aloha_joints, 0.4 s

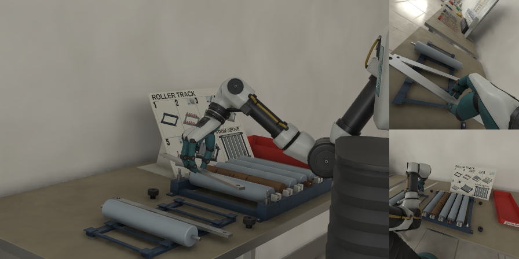R joints 23 0 105 26 -99 -35, 504 -155 123, 0 0 -100, 70 72 0, 14, tips 14 32 124, 24 61 125, 5 61 125, -10 43 56, -22 42 51. Torso joints 430. Base. Camera 189 1366 532, 21 -96 -19, -97 -22 5
[0.398, 0.002, 1.835, 0.450, -1.726, -0.612, 0.14, 0.014, 0.032, 0.124, 0.024, 0.061, 0.125, 0.005, 0.061, 0.125, -0.010, 0.043, 0.056, -0.022, 0.042, 0.051, 0.430, 0.000, 0.000, 0.000]

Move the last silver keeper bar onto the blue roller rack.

[0.465, -0.087, 1.716, 0.454, -1.770, -0.795, 0.00, 0.017, 0.065, 0.110, 0.021, 0.045, 0.118, 0.005, 0.045, 0.117, -0.010, 0.043, 0.056, -0.021, 0.041, 0.052, 0.430, 0.000, 0.000, 0.000]
